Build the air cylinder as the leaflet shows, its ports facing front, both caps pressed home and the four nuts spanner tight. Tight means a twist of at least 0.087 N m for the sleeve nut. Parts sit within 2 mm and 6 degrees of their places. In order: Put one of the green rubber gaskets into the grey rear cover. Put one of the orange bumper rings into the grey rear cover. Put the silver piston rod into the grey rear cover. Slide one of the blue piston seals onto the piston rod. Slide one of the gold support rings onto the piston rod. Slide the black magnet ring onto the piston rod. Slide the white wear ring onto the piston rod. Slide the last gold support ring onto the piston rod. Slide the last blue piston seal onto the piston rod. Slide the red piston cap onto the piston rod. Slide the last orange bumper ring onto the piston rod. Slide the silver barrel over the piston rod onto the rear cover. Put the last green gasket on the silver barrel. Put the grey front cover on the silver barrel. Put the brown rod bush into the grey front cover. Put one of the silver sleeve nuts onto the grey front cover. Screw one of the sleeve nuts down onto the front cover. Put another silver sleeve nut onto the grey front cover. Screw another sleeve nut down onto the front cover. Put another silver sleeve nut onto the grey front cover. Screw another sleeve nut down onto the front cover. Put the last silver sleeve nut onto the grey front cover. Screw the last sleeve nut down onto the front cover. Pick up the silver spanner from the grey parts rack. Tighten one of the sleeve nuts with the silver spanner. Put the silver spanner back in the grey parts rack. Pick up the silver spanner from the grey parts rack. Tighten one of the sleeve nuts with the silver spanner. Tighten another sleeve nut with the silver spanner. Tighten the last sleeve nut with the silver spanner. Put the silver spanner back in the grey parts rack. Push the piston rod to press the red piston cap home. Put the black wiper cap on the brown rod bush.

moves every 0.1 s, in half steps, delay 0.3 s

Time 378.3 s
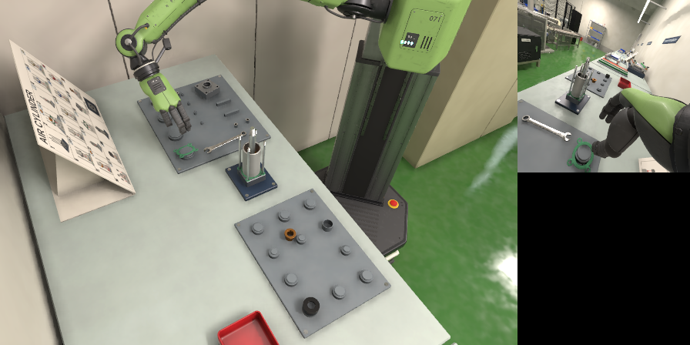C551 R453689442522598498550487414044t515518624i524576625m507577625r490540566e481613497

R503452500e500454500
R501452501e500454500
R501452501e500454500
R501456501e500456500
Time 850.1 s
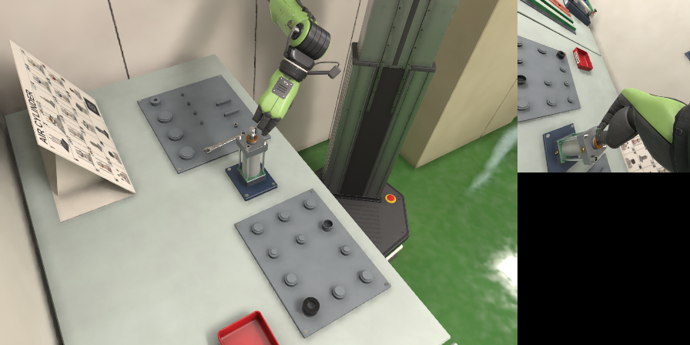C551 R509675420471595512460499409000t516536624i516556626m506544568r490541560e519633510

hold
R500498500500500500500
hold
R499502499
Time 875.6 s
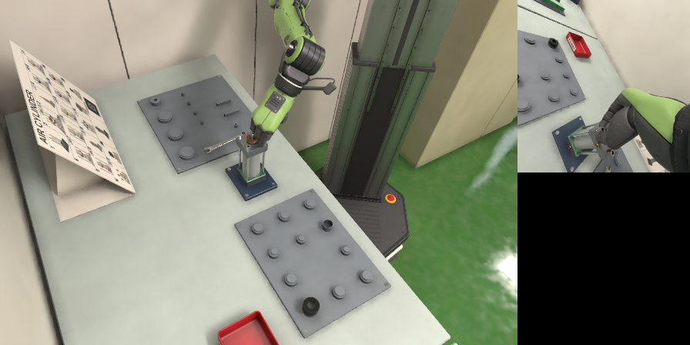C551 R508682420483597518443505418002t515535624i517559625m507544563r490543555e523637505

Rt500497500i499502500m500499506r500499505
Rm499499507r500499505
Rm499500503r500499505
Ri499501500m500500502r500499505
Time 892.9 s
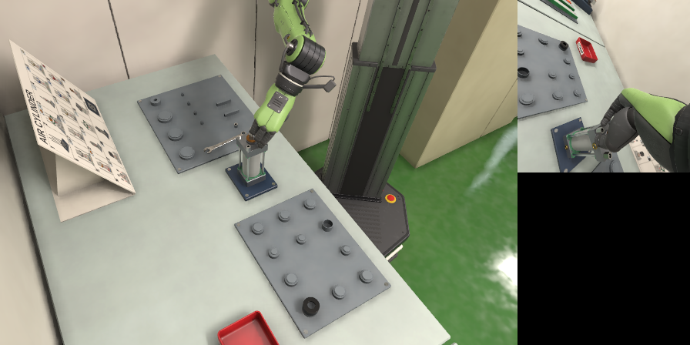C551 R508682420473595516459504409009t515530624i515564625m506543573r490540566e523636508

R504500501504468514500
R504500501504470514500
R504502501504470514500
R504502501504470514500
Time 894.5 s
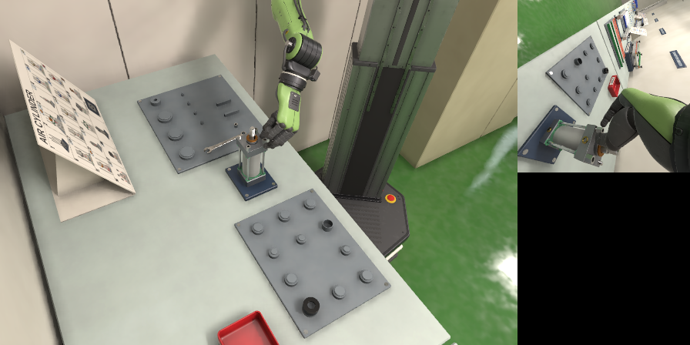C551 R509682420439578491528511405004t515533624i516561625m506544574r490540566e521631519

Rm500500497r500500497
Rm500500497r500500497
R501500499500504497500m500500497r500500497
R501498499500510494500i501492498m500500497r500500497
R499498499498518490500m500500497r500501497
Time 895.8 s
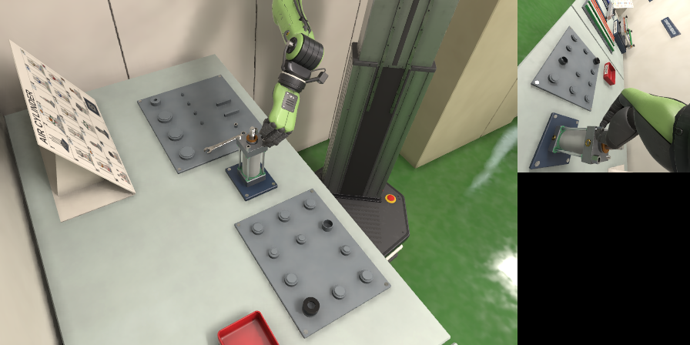C551 R508682420452588505500505400000t515537623i516558624m507544564r490542556e522633514

R497498497496532486500
R496498499496532486500
R496500499497532489500
R496500499497530489500
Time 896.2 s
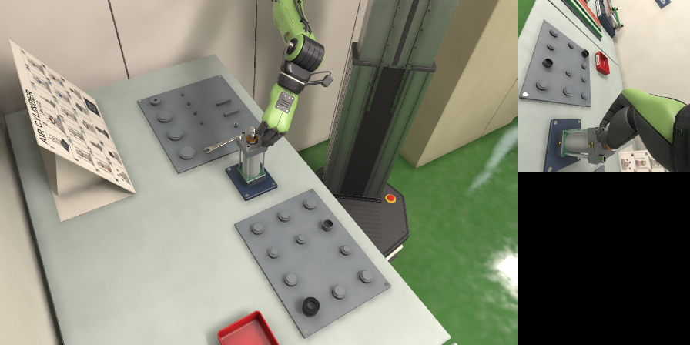C551 R508682420462592511480504402000t515537624i516557624m507545563r490543556e522635511

R497500500497532489500
R497500500497530489500
R497500500497524492500
R500500500498516496500t501505499i501495499
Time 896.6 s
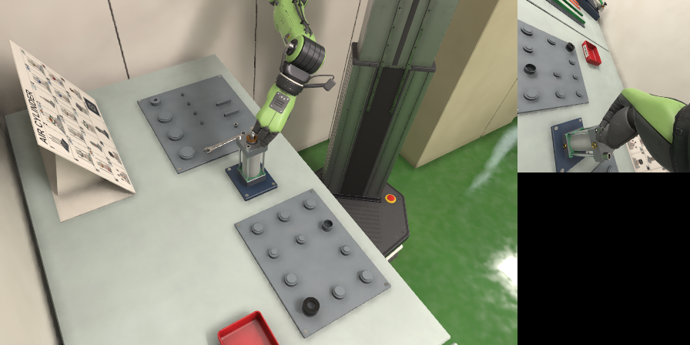C551 R508682420475596516456504410000t515537624i516557624m507545563r490543555e523636507

R500500500t500501500i500501500
Rt500498500i500501500
Rt500497500i500502500
R500500500500500500500i500502500
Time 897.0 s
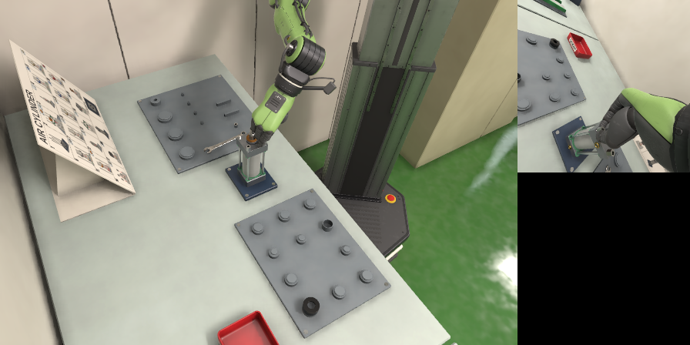C551 R508682420483597518443505418000t515537624i516558625m507545563r490543555e524637505

hold
Rt500498500m500500502r500499503
Rt500497500i499501500m500500504r500498506
Ri499502500m500499504r500498507
Rm500499507r500499506
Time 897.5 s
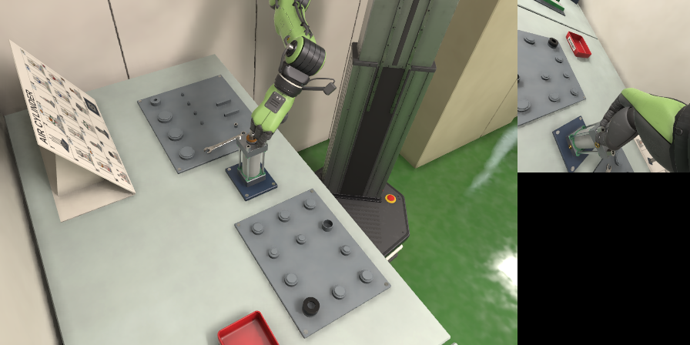C551 R508682420483597518443505418005t515533624i516561625m507545563r490542556e524637506

Rt500499500m500500504r500500504
Rm500501504r500500503
Rm500500502
R500500500501496501500m499500502
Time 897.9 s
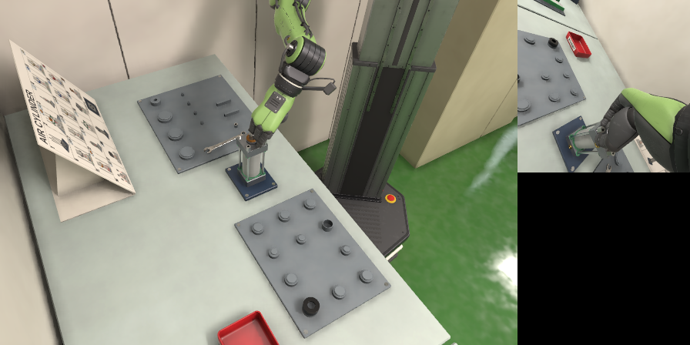C551 R508682420483597518443505418008t515531624i515563625m507544570r490541564e524637506

R501498499502488504500i500500501m499500502
R503498500502480507500m500500502
R503500500502472510500
R503500503503468511500
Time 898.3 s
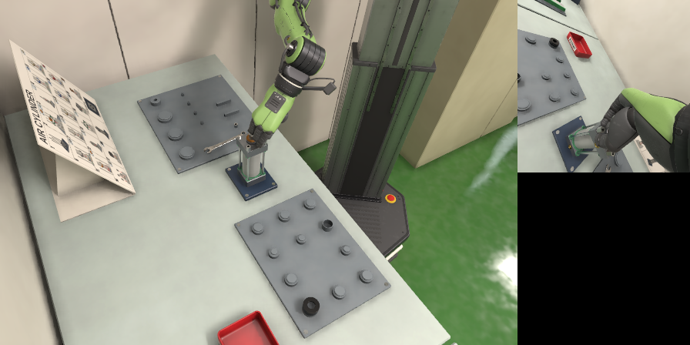C551 R508682420482597518445505417008t515531624i515563625m506544572r490540566e524637506

R503500503505468512500
R504500501505468512500
R504502501504468514500
R503502500502468513500
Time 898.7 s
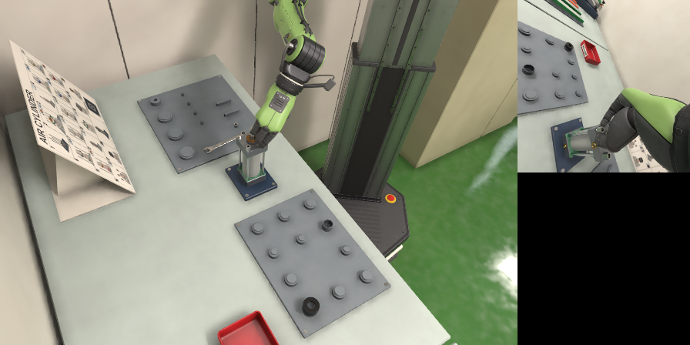C551 R508682420470594515465504406008t515531624i515563626m506544574r490540566e523635509

R504502501502470513500
R504502501504470514500
R504500501504470514500
R503502503504470514500
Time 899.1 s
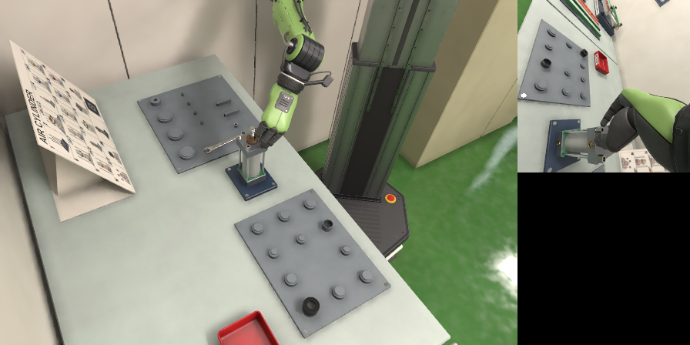C551 R508682420459591509487504401008t515531624i515563626m506544574r490540566e522634512

R503502503502470515500
R503502503504470517500
R503502503504470517500
R504502501502474515500t500501500i500496499
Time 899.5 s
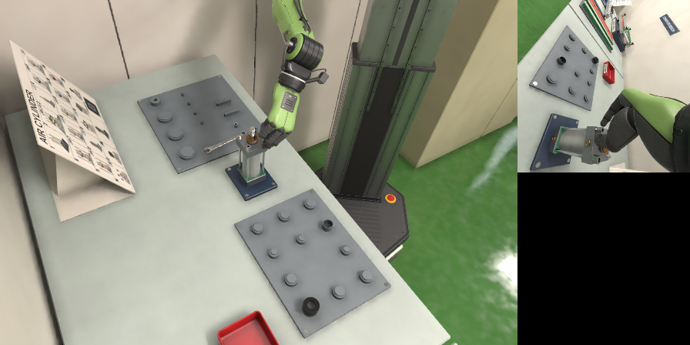C551 R508682420448585501508506401008t515531624i515563626m506544574r490540566e521633516

R503502503501480511500t501505499i501492498m500500499r500500499
R501502501502488507500t500501500i500497499m499500500r500499500
Rt501504499i501495499m500500499r500500499
R501500501500498500500t500499501i500503501m500500501r500500501
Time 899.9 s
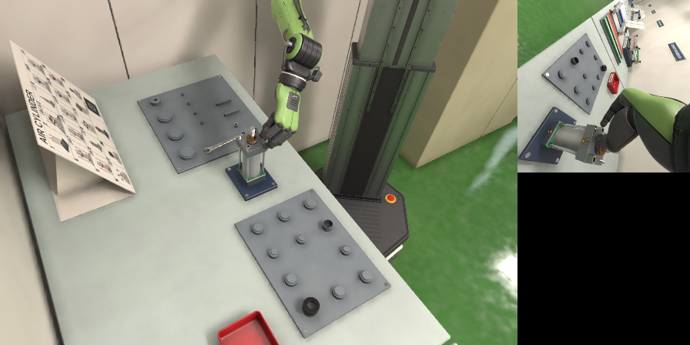C551 R508682420440579492526510404005t515532624i516559625m506544574r490540566e521631518

hold
R500500500500500500500t499500500i500499500
R500500500t500507498i501491497m500500498r500500498
Rt501512497i502487496m500500497r500500497
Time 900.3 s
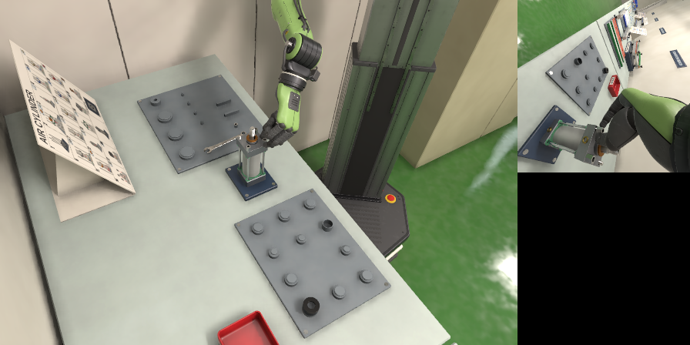C551 R508682420439579491528511405004t515533624i516560625m506544574r490540566e521631519

Rt500499500i500501500m500499500r500500501
Rt500502499i500497499m500500501r500500501
Rt501507498i501492498m500500498r500501498
Rt501511497i501489496m500500497r500500497
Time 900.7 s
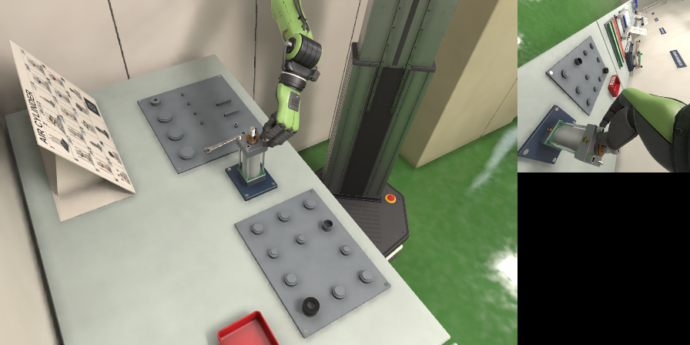C551 R508682420439579491528511405001t515535624i516558625m506544573r490540564e521631519

Ri502489496m500500497r500500497
R500500500500504497500i502489496m500500497r500500497
R500498500500510494500m500500497
R499498499498516490500m500500497r500500497
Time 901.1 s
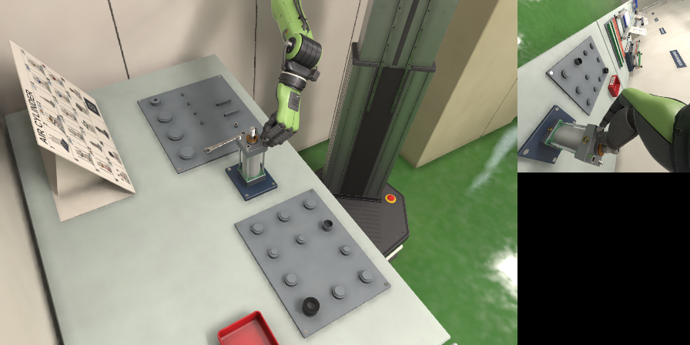C551 R508682420439579491528511405000t515536623i516557625m506544571r490540563e521631519

R499498499498524487500m500500497r500501497
R499498499498528485500
R499498499498530485500m500500497r500501498
R497498497498530485500
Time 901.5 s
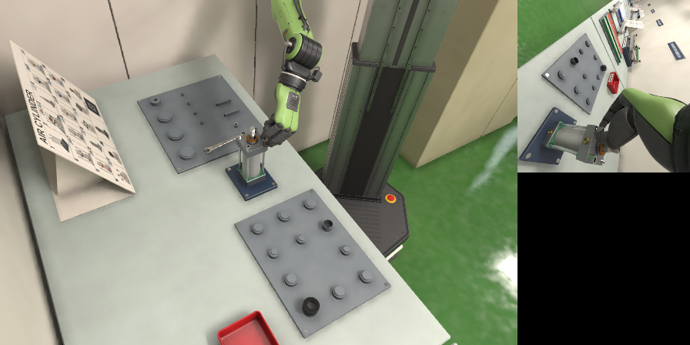C551 R508682420442582495520508402000t515536623i516557625m507544567r490541559e521632518

R497498497496530486500m500501497r500501498
R499498499495530485500
R499498499496532486500
R496498499496532486500
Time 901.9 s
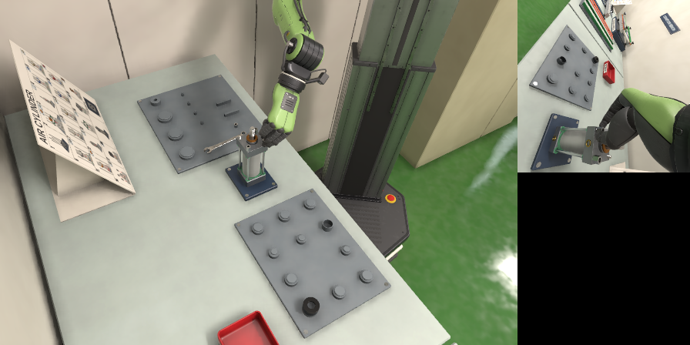C551 R508682420453588506497505400000t515536623i516557625m507544564r490542556e522634514

R496498499496532486500
R497498500495532488500
R497500500498530487500
R497500500497532489500
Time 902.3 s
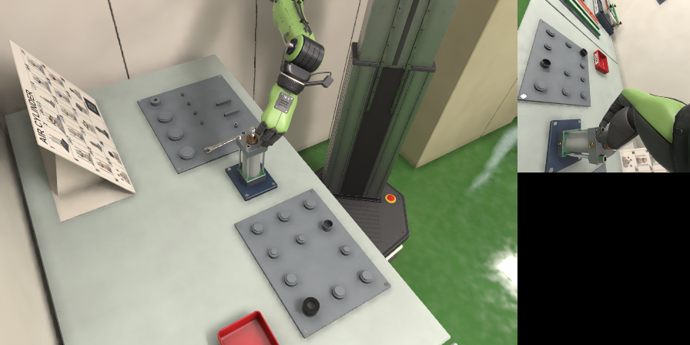C551 R508682420465593513475504403000t515536623i516557625m507545563r490543556e522635511

R497498500497532489500
R497498500497530489500
R497500500497524492500
R500500500498516496500t501505498i501494498
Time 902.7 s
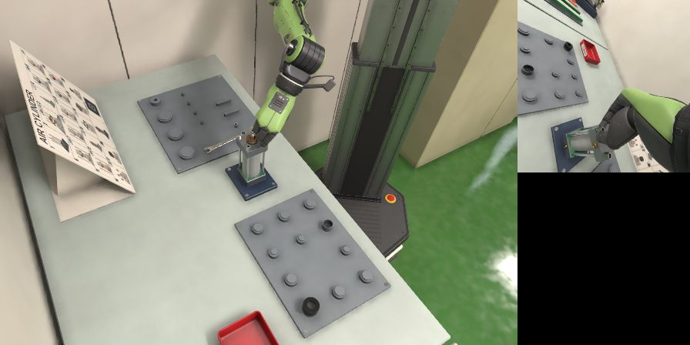C551 R508682420477596517453504412000t515537623i516557625m507545563r490543556e523636507

Rt500499500i500501500m500500501r500500501
Rt500496500i499504500
R501500501500500500500t500495501i499505501
Ri499505501m500499503r500499503
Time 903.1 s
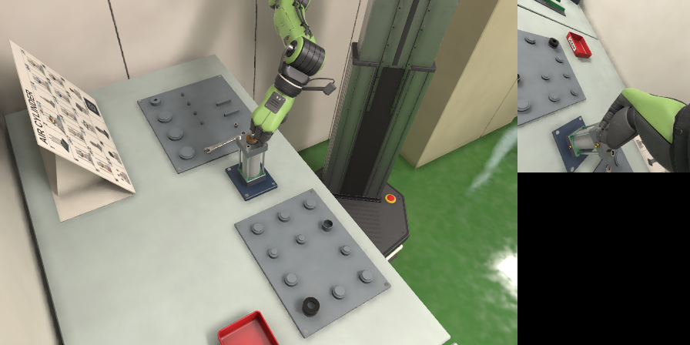C551 R508682420483597518443505418000t515537623i516556624m507545563r490543556e524637505

Rt500497501m500499506r500499505
R500500500501496501500t500498501i499502500m499499507r500499505
R500498500502488504500t500498500m499500506r500499505
R501498499502480507500
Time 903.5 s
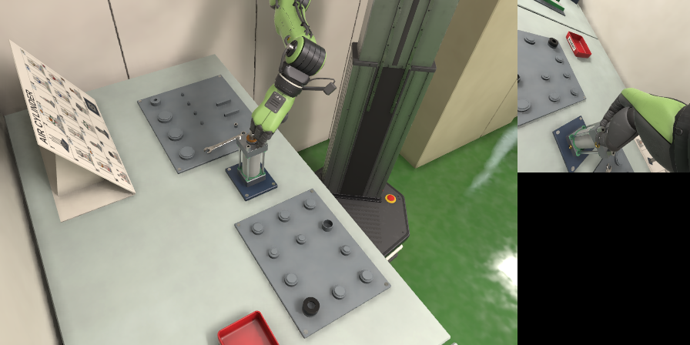C551 R508682420483597518443505418005t515532624i516562625m507544566r490542559e524637505

R503498500502472510500m500500502r500499503
R504500501503468511500i500501500m500500502
R504502501503468511500
R503502500505468512500r500500501
